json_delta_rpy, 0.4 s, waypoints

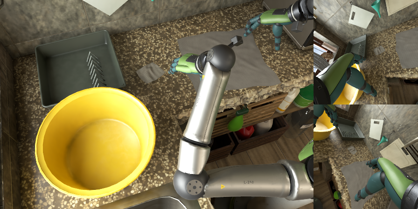R 462 0 394, 0 0 -100, 96 27 0, 96, tips 15 -12 123, 21 106 124, 4 106 125, -13 107 122, -28 104 102. L 516 275 349, -1 -6 -100, -99 -11 2, 96, tips 15 12 123, 21 -106 124, 4 -106 125, -13 -107 122, -28 -104 102. Camera 148 696 1073, 42 -31 -86, -61 -79 -1

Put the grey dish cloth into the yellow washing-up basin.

{"right": {"position": {"x": 0.0, "y": 0.0, "z": 0.1}, "rotation": {"roll": 0.1, "pitch": 0.0, "yaw": 0.0}}, "left": {"position": {"x": 3.9, "y": -12.6, "z": 9.5}, "rotation": {"roll": 3.1, "pitch": -0.7, "yaw": -1.3}}}
